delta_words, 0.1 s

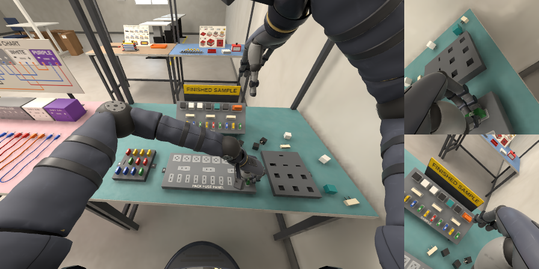R 124 156 363, 0 100 0, 0 0 100, 96, tips 15 -12 123, 21 106 124, 4 106 125, -13 107 122, -28 104 102. L 185 510 253, 1 100 4, -100 1 -2, 1, tips 13 -39 124, 22 -54 124, 3 -55 124, -10 -43 56, -22 -42 51. Base. Head 0 45. Camera 556, 0 71 71, 100 0 0

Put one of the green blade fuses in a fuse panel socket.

R right 1 down 1 away 1 tipaway 0t500500500 L left 2 down 10 away 1 tipaway 0 close 1t507472487i498513494m502514492r500500500l500500500 B500500500
